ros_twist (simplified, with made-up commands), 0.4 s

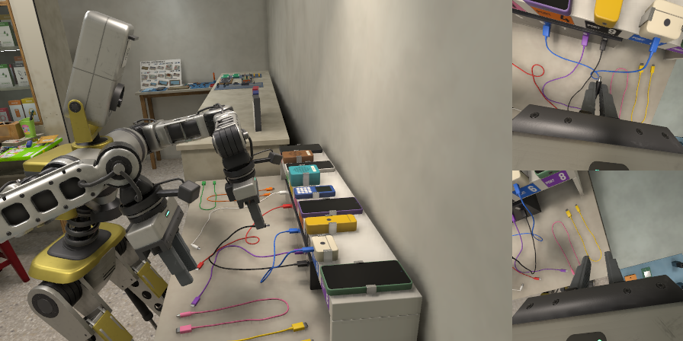R 437 -343 235, 36 7 -93, 20 -98 0, 27. L 496 -69 176, 24 7 -97, 27 -96 0, 9. Base. Camera 687 -812 610, -23 90 -37, 97 23 -6

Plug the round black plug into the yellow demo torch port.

right_twist: {linear: {x: 0.000, y: 0.000, z: 0.000}, angular: {x: 0.00, y: 0.00, z: 0.00}}
right_gripper: {position: 0.027}
left_twist: {linear: {x: 0.131, y: 0.054, z: -0.033}, angular: {x: 0.02, y: -0.02, z: 0.00}}
left_gripper: {position: 0.000}
cmd_vel: {linear: {x: 0.000, y: 0.000}, angular: {z: 0.000}}
